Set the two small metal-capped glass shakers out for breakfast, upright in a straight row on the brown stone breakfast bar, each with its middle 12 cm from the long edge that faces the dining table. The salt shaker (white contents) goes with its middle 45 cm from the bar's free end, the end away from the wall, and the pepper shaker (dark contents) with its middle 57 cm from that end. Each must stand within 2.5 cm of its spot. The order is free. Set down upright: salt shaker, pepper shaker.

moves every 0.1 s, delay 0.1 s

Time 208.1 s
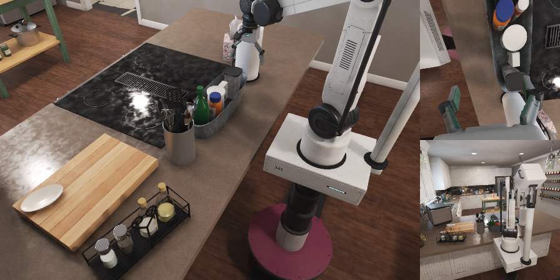C544 R542675559500600500412500547126e610566464

hold
R493500498
R483500495
R467500489
R452498482
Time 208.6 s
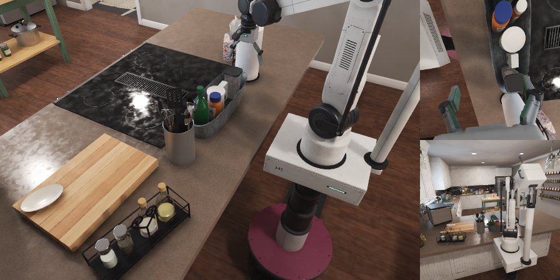C544 R539675558500600500412500547126e610566465

R440495472
R432491463
R431486454
R433481446500500501496
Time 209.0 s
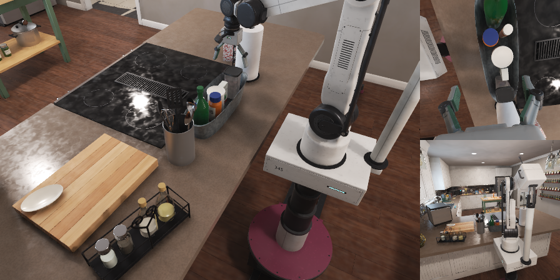C544 R520674549501600500412501547126e606566468

R438477440500501501500
R444474435499501501494
R449473431499501501500
R454472428499502501496
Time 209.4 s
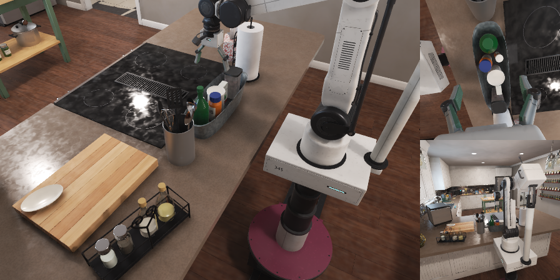C544 R500666531501600501412500548119e604566468

R457473425
R459474423499502501495
R461478422499503501500
R461481421499503500493
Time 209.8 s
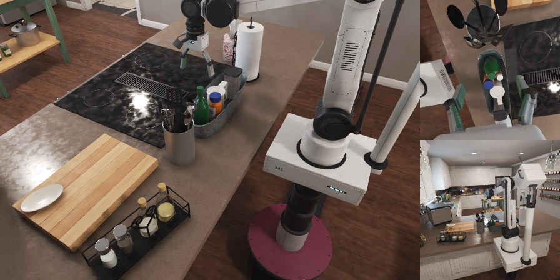C544 R486658507500600501413500549110e603566466

R462486420499504500500
R462489419499504500491
R463494418499505501500
R463497417499506501489
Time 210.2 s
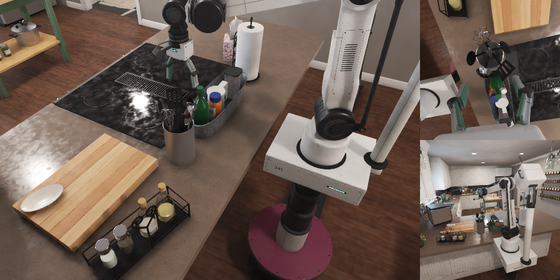C544 R473653478501600501416500554095e597567464

R463501417499506501500
R463505418499506500489
R463509418499506500500
R462512419499506500492
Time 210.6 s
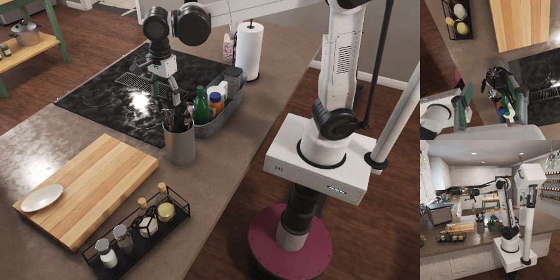C544 R462654455501600501419500558078e589568462

R462515419499506501500
R462517419499506501496
R463520420499505501500
R463523420499504501500
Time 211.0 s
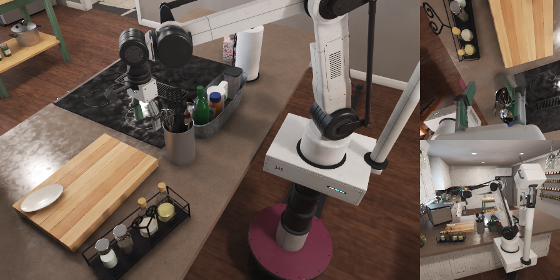C544 R449659426500600501423500564068e571574454

R465527421
R467529421499502500497
R469532422
R470534422
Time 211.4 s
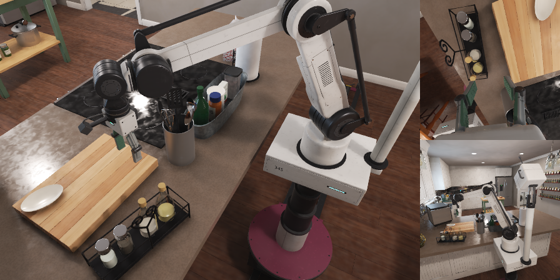C544 R438668401501600501425500566065e556583443

R472538423499501501500
R473541424
R475545427
R477550431
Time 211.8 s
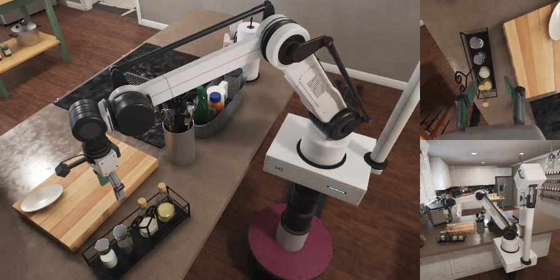C544 R430679380500600501426500567065e545592434

R481553441
R486554454
R491548470
R495538483
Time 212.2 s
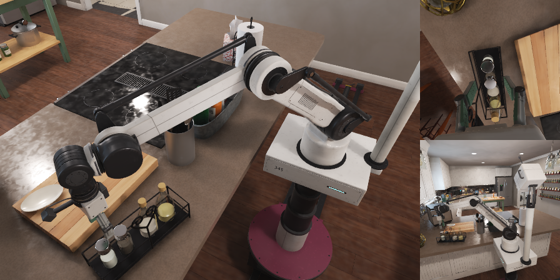C544 R424695361500600500426500567065e535608422

R498525492
R499514497
hold
hold
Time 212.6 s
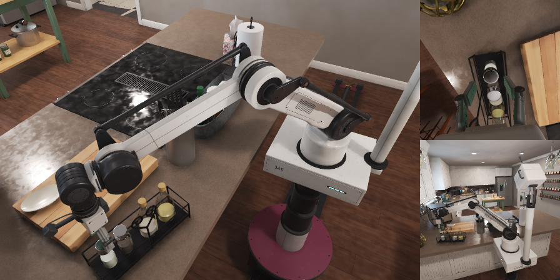C544 R423704358500600500426500567065e532613419

hold
R500501500
R500508500
R500517500
R499525500
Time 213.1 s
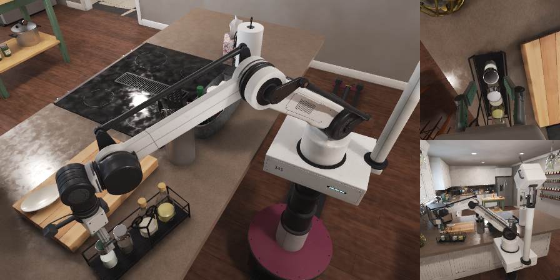C544 R423704358500600500426500567065e532613419

R499529500
R500526500
R500520501
R500512500
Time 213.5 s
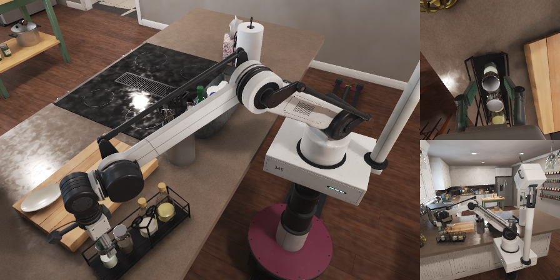C544 R423713358500600500426500567065e530617418

hold
R500503500
hold
hold
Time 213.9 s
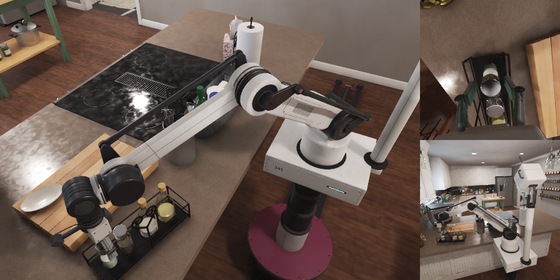C544 R423716358500600500426500567065e529617417

hold
R500500500500500500460
hold
hold
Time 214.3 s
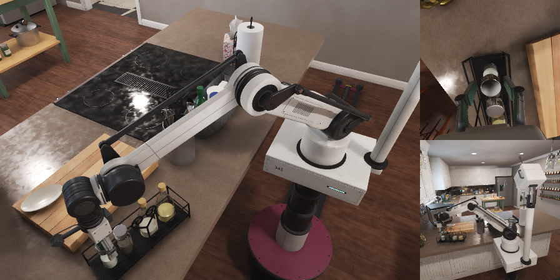C544 R423716358500600500426500567058e529617417

hold
hold
hold
hold
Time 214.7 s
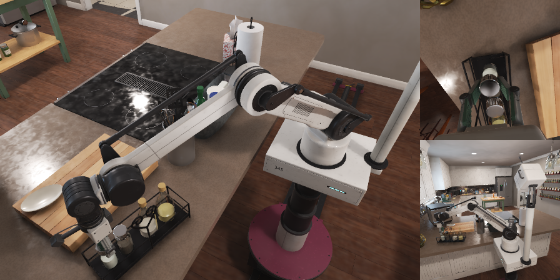C544 R423716358500600500426500567038e529617417

hold
R500494500
R500485500
R500471500
R500458500
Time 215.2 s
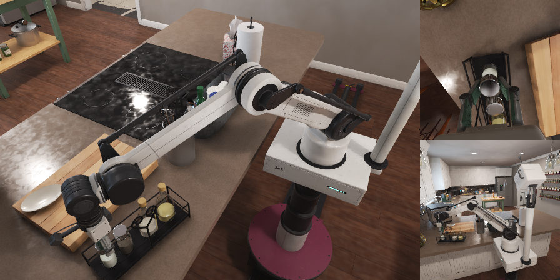C544 R423712358500600500426500567038e530616418

R500447500
R501439501
R501435503
R502434506
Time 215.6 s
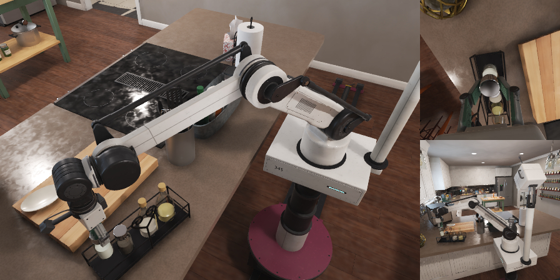C544 R423697358500600500426500567038e532612419

R503434510
R505436516
R507438522
R509441529
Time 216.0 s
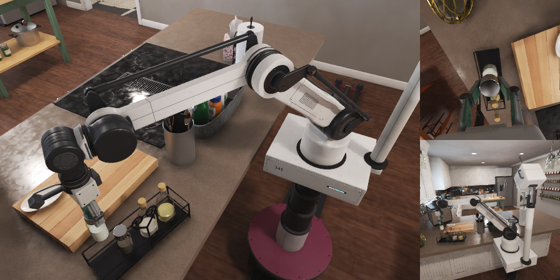C544 R424676362500600500426500567038e536606422

R510446534
R511452536
R511462534
R509472530
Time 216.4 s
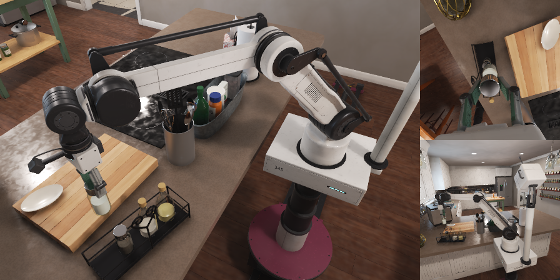C544 R427657374500600500426500567038e543596430

R507482521
R504490512
hold
hold
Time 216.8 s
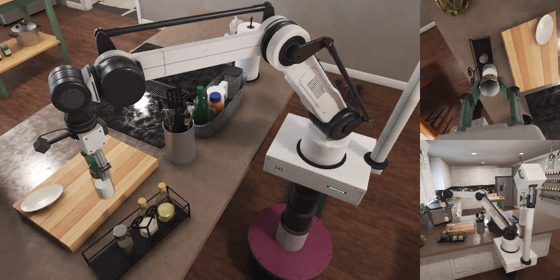C544 R429653379500600500426500567038e545593433

hold
hold
R503494510
R506487521
R512479538
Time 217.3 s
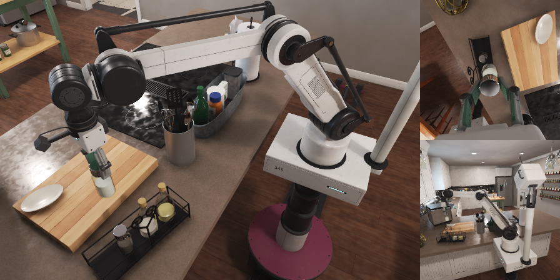C544 R429652380500600500426500567038e546592433

R517474552
R522472565
R525472575
R528475581
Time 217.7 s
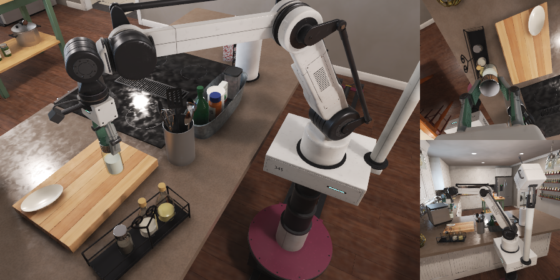C544 R436643400499600499426500567038e557582443

R531478583
R533481583
R534483583
R536486583
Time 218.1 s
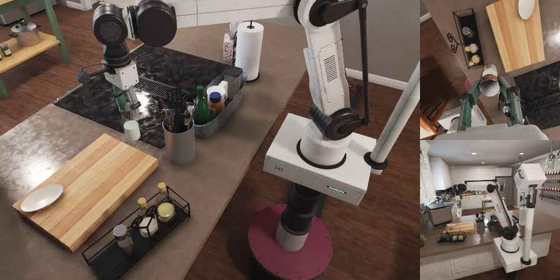C544 R446636427499600499426500567038e571574454

R537489584501500499500
R539491583
R540493583
R540494582
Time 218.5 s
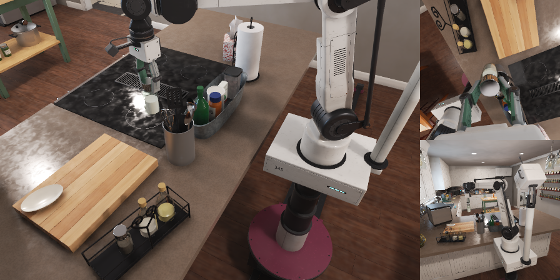C544 R456634450500600499426500567038e582570460

R540495583
R540497583
R540498583
R539500583
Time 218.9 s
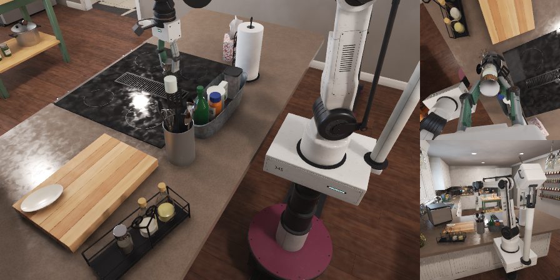C544 R469632477500600499426501567038e595567464

R539503583
R538506583
R538510583
R538513583
